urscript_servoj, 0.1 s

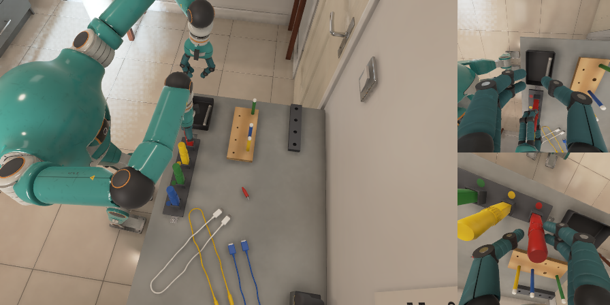R joints 136 37 -81 97 108 -87 -25, 438 56 118, 0 0 -100, -41 91 0, 30, tips 0 -24 145, 12 23 146, -12 23 146. L joints 143 86 -88 110 -59 101 56, 434 249 195, -13 0 -99, 99 0 -13, 24, tips 0 21 145, 12 -20 146, -12 -20 147. Torso joints 331. Base. Camera 639 -433 948, -6 46 -89, 99 15 2
servoj([2.3752, 0.6424, -1.4076, 1.6912, 1.8818, -1.5270, -0.4326]) # right
rq_move(193) # right
set_thumb([0.000, -0.024, 0.145]) # right
set_index([0.012, 0.023, 0.146]) # right
set_middle([-0.012, 0.023, 0.146]) # right
servoj([2.4873, 1.4967, -1.5425, 1.9181, -1.0232, 1.7550, 0.9710]) # left
rq_move(206) # left
set_thumb([0.000, 0.021, 0.145]) # left
set_index([0.012, -0.020, 0.146]) # left
set_middle([-0.012, -0.020, 0.147]) # left
set_torso([0.331])
set_base([0.000, 0.000, 0.0000])

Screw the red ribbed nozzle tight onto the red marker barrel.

servoj([2.3368, 0.6315, -1.3559, 1.6848, 1.8497, -1.5713, -0.9116]) # right
set_thumb([0.000, -0.025, 0.145]) # right
servoj([2.4883, 1.4965, -1.5421, 1.9176, -1.0227, 1.7561, 0.9712]) # left
set_thumb([0.000, 0.022, 0.146]) # left
set_index([0.012, -0.019, 0.146]) # left
